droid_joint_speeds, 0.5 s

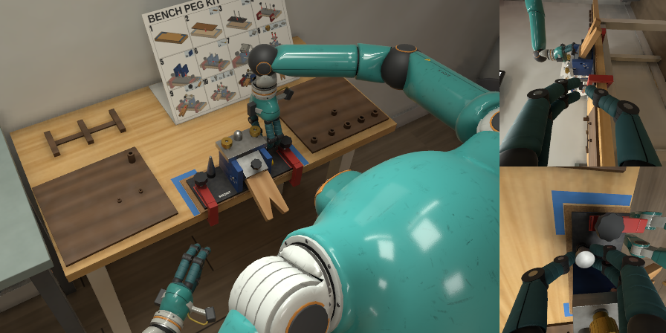R joints 84 35 -66 74 82 -90 -129, 523 -83 54, -10 1 -99, -99 -7 10, 18, tips 0 -17 145, 12 18 146, -12 18 147. L joints -16 51 -16 112 -14 36 44, 316 212 48, 62 -79 1, 2 0 -100, 6, tips 0 12 145, 12 -11 147, -12 -11 146. Torso joints 460. Base. Camera -166 425 934, 54 -37 -75, -53 -85 3

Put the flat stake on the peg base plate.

[0.00, 0.00, 0.00, 0.00, 0.00, 0.00, 0.00, 0.79, 0.000, -0.034, 0.009, 0.000, 0.028, 0.006, 0.000, 0.031, 0.008, 0.00, 0.00, 0.00, 0.00, 0.00, 0.00, 0.00, 0.94, 0.000, 0.000, 0.000, 0.000, 0.000, 0.000, 0.000, 0.000, 0.000, 0.000, 0.000, 0.000, 0.000]
